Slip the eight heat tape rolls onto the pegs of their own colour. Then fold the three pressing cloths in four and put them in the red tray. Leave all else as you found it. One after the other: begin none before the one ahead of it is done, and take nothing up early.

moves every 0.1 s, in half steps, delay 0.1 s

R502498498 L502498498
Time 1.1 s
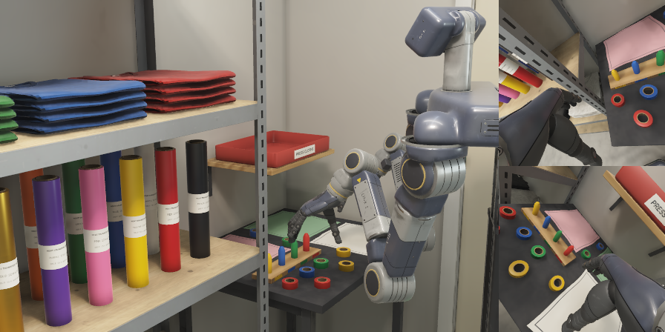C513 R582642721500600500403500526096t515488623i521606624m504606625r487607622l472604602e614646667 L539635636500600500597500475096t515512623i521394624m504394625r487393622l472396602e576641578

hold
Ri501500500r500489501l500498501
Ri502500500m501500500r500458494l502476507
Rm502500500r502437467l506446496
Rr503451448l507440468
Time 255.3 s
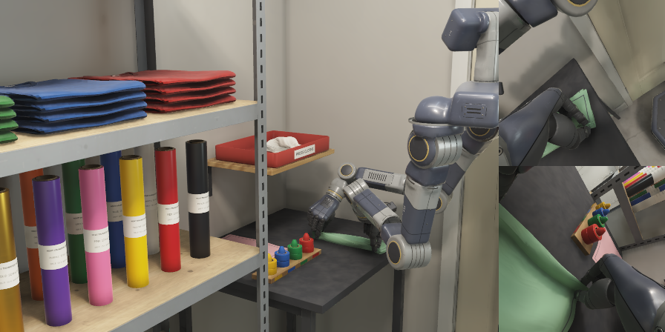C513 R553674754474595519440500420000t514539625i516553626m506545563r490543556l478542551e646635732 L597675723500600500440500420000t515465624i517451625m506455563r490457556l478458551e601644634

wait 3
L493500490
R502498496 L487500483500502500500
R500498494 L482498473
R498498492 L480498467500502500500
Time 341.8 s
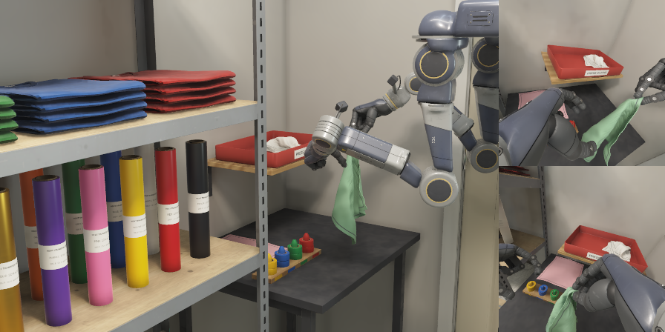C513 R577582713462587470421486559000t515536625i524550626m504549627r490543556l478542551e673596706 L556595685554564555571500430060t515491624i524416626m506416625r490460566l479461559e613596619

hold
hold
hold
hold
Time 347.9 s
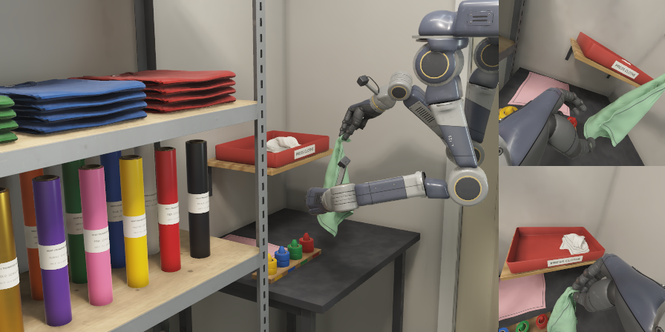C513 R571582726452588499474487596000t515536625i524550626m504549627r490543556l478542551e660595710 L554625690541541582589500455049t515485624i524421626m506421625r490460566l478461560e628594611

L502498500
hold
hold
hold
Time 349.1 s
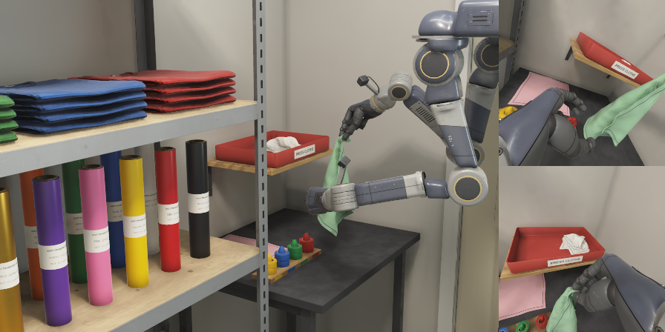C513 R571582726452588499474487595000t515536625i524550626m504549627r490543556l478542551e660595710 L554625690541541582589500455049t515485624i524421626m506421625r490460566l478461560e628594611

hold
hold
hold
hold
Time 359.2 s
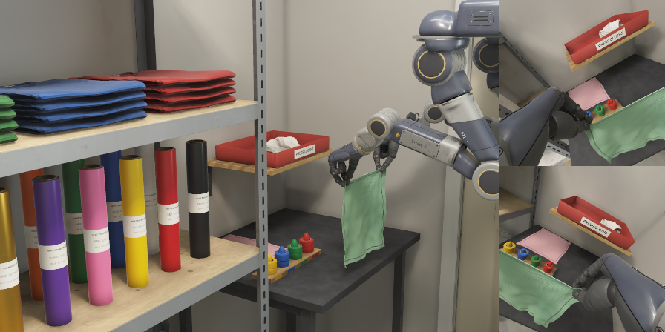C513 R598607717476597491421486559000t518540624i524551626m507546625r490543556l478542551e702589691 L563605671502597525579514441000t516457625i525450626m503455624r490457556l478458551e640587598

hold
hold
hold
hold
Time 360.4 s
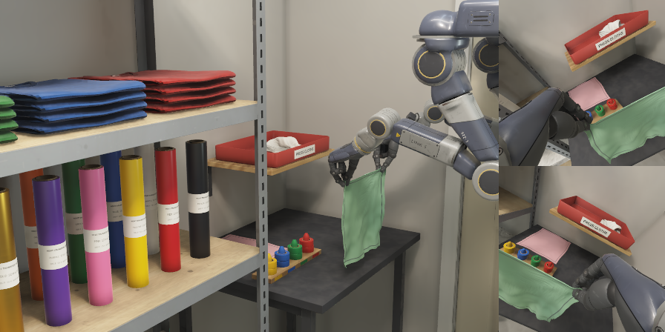C513 R598607717476597491421486559000t518540624i524551626m507546625r490543556l478542551e702589691 L563605671502597525579514441000t516457625i525450626m503455624r490457556l478458551e640587598

hold
hold
hold
hold
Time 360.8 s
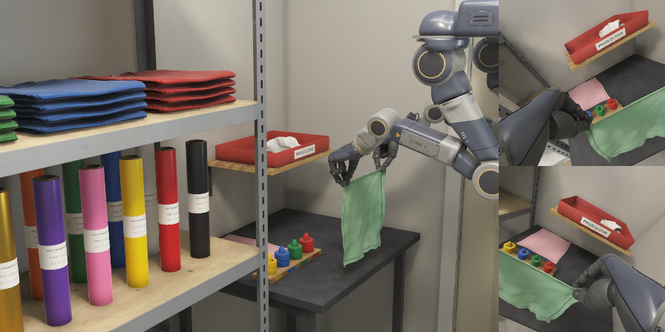C513 R598607717476597491421486559000t518540624i524551626m507546625r490543556l478542551e702589691 L563605671502597525579514441000t516457625i525450626m503455624r490457556l478458551e640587598

hold
hold
hold
hold
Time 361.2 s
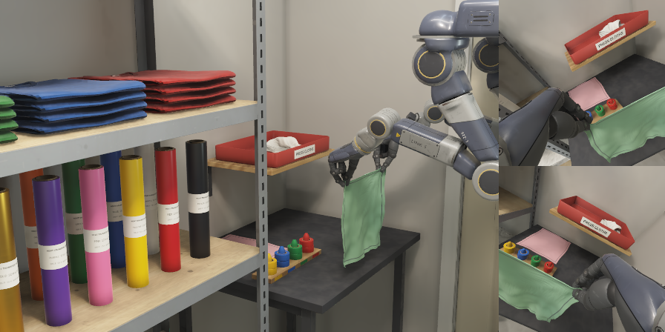C513 R598607717476597491421486559000t518540624i524551626m507546625r490543556l478542551e702589691 L563605671502597525579514441000t516457625i525450626m503455624r490457556l478458551e640587598

hold
hold
R500512502 L498512498
R498526502 L498526498
R496538506500500498500 L494536500
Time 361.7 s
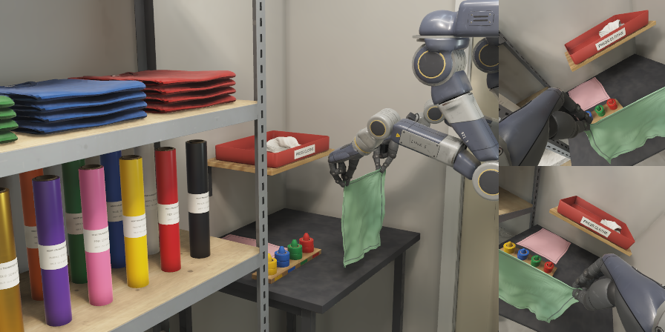C513 R597609717476597491421486559000t518540624i524551626m507546625r490543556l478542551e703589690 L563607671502597525579514441000t516457625i525450626m503455624r490457556l478458551e641586598

R493544508 L492542504500500498500
R489544513498500496500 L489548509498500496500
R485540515498500494500 L483548511496500496500
R477538519498500494500 L475544516496500496500
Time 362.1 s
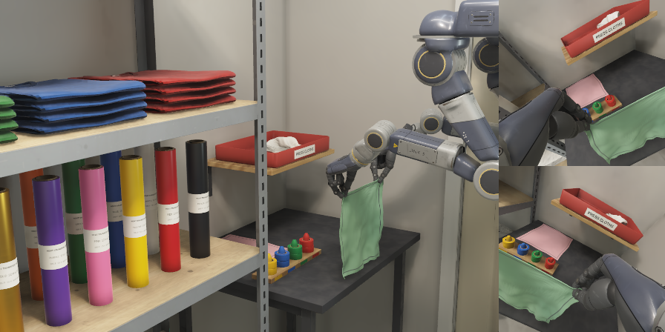C513 R595618718479597490420489559000t518540624i524551626m507546625r490543556l478542551e701590691 L561617673504597524580512440000t516457625i525450626m503455624r490457556l478458551e639587599

R471538522498502496500 L473542520498500496500
R471538522496502496500 L473542520498500496500
R473536522496500496500 L473540520498500494500
R473536522498500496500 L473536520496498494500
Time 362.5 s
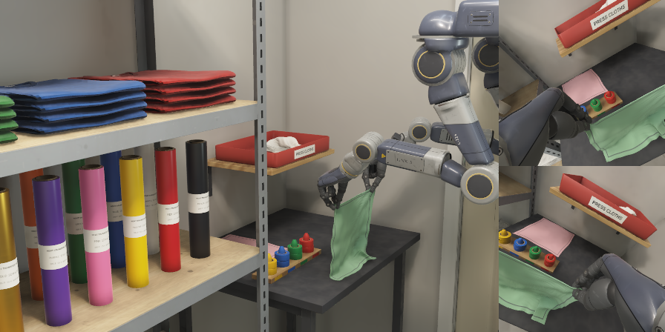C513 R589626722482598487420493560000t518540624i524551626m507546625r490543556l478542551e694593694 L556626677507598521580508440000t516457625i525450626m503455624r490457556l478458551e632591604

R475534522498502496500 L475536520
R475534522498500496500 L475536518498500496500
R475534522498500496500 L475534518498500496500
R475534520498500496500 L473532516498500498500
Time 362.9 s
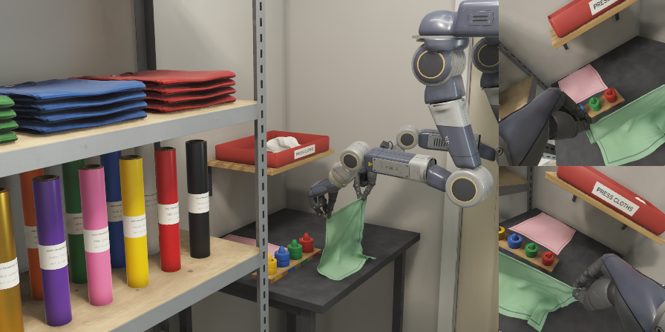C513 R584634727485598485420497559000t518540624i524551626m507546625r490543556l478542551e686595697 L550634682510598519580503440000t516457625i525450626m503455624r490457556l478458551e625594609

R475532520 L473532516498500498500
R475532520498502498500 L473532518498500498500
R473532522 L471532520
R473532522 L473530518500500500500
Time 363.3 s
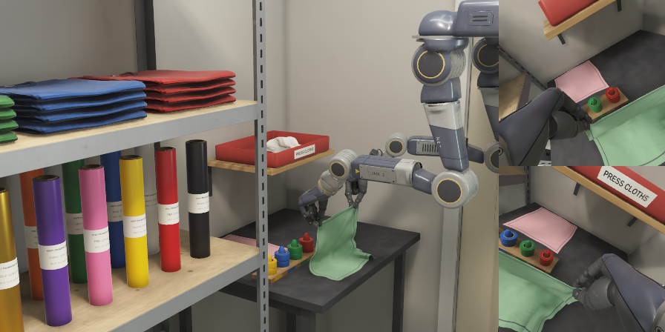C513 R578642731488598483420500560000t518540624i524551626m507546625r490543556l478542551e680596701 L544642686512598517580500440000t516457625i525450626m503455624r490457556l478458551e619596614

R473532522500500500500 L475530516
R475528520 L475528516500500500500
R479524515 L477524513
R485518513 L483518511
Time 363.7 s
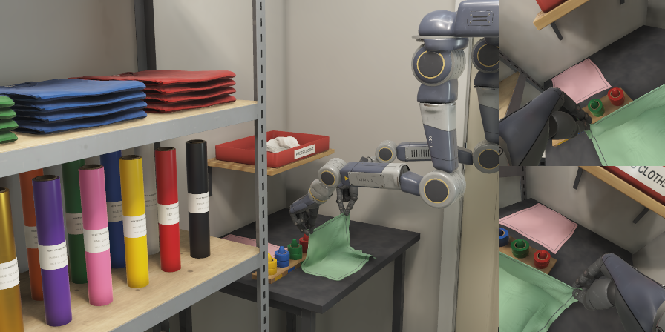C513 R572649735488598483420500560000t518540624i524551626m507546625r490543556l478542551e674596704 L538648690513598517580500440000t516457625i525450626m503455624r490457556l478458551e613596618

R491512511 L488514507
R496504506 L494506504
hold
hold
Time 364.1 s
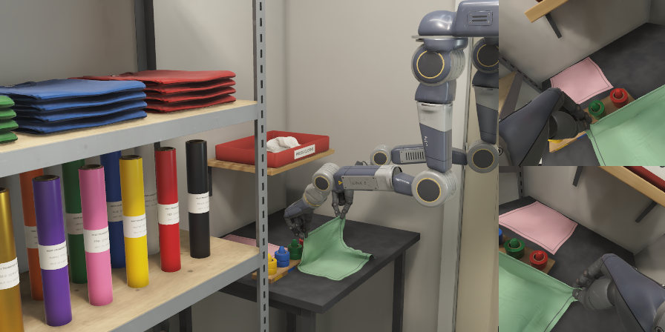C513 R570651737488598483420500560000t518540624i524551626m507546625r490543556l478542551e672596705 L536651692513598517580500440000t516457625i525450626m503455624r490457556l478458551e611596619

hold
hold
hold
R510502493502500502500 L509500491500500502500
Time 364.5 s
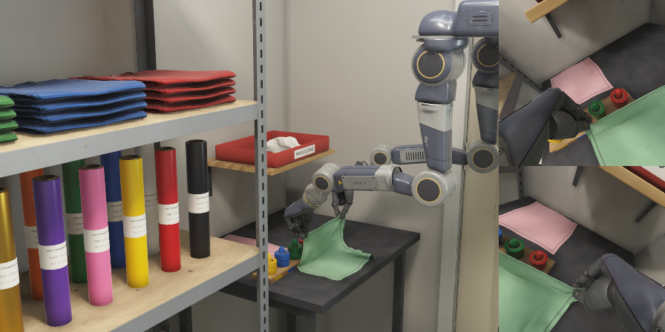C513 R570651737488598483420500560000t518540624i524551626m507546625r490543556l478542551e672596705 L536651692512598517580500440000t516457625i525450626m503455624r490457556l478458551e611596619

R517502485506500504500 L519502485502500504500
R527504476510500507500 L529506478504500508500
R532508472511500509500 L532506474507500510500
R534510470513500509500 L536510472507500510500
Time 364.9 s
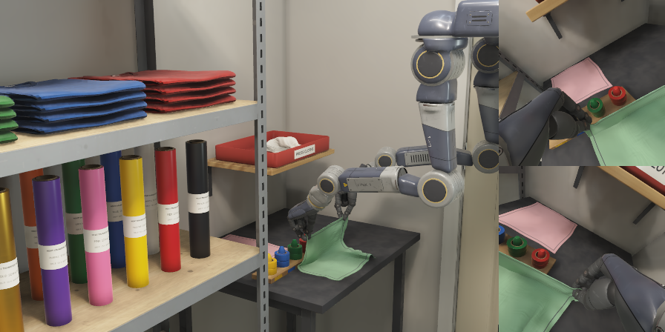C513 R573652733484598489420494560000t518540624i524551626m507546625r490543556l478542551e679596701 L540652689509598519580504440000t516457625i525450626m503455624r490457556l478458551e618596614

R532512470513502509500 L532514470507500510500
R528516470513502509500 L530518472505500510500
R526520470511500511500 L528520474505500510500
R526522470511500511500 L529522476505500512500
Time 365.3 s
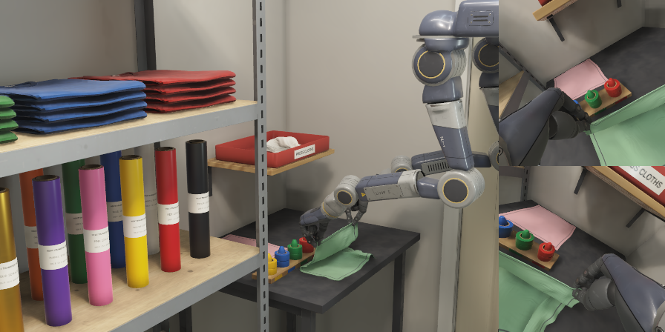C513 R579655727477597498421483559000t518540624i524551626m507546625r490543556l478542551e689595697 L546655683502597523580513441000t516457625i525451625m503455624r490457556l478458551e627594608

R526522468511500511500 L529524476505500512500
R524522468513500511500 L527524478505500510500
R522526469513502509500 L525526480503498510500
R518528469511502509500 L523530481503498510500
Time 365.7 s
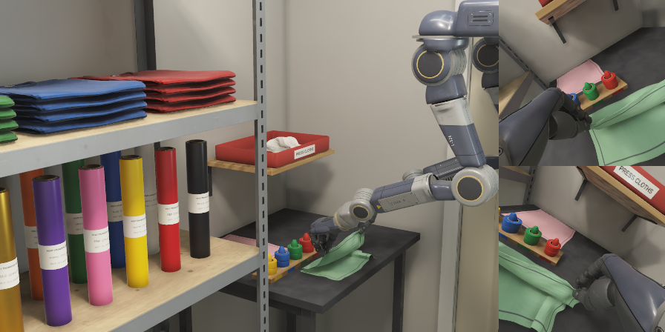C513 R584660721470595506423472557000t518540624i524551626m507546625r490543556l478542551e693593691 L551661678494596526578521442000t516457625i525451625m503456624r490457556l478458551e631591602

R518530469511500509500e508496500 L521530483505500510500
R516528473511500509500 L519528485503500510500
R513526477509500509500 L517524485502500508500
R509520481506502508500 L513520487502500506500
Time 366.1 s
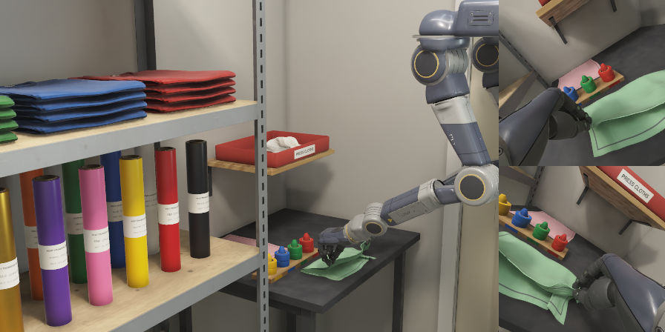C513 R588667715464592514426462555000t518540624i524551626m507546625r490543556l478542551e695592693 L555667674487595528577528443000t516457625i525451625m503456624r490457556l478458551e629589595

R507514486504502506500m498493496 L509516489502500506500
R505508492504500504500 L505510492
hold
L500498500
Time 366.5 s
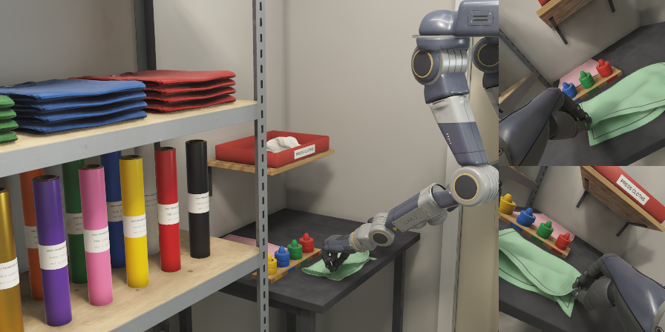C513 R589669712460590517427458554000t518540624i524551626m507546625r490543556l478542551e694593695 L556670672484594530576531443000t516457625i525451625m503456624r490457556l478458551e626589591

hold
hold
hold
R502504500 L504502500
